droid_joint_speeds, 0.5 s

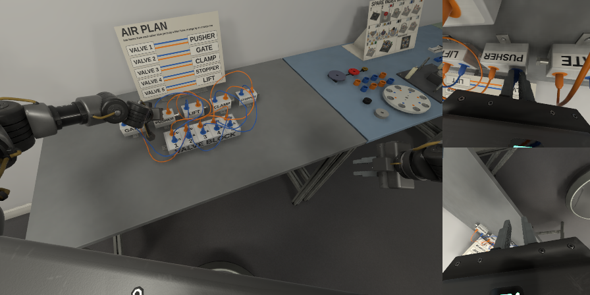R joints 62 71 -67 127 -63 -18 40, 471 -345 171, 41 28 -86, -89 -6 -45, 22. L joints 68 45 -94 83 -26 -40 115, 698 373 68, 71 11 -70, -16 99 0, 11. Torso joints 806. Base. Camera 123 9 673, 59 8 -81, 14 -99 0

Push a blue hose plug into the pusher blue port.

[0.00, 0.00, 0.00, 0.00, 0.00, 0.00, 0.00, 0.80, 0.01, 0.03, 0.02, 0.06, -0.07, -0.02, 0.04, 0.80, 0.000, 0.000, 0.000, 0.000]
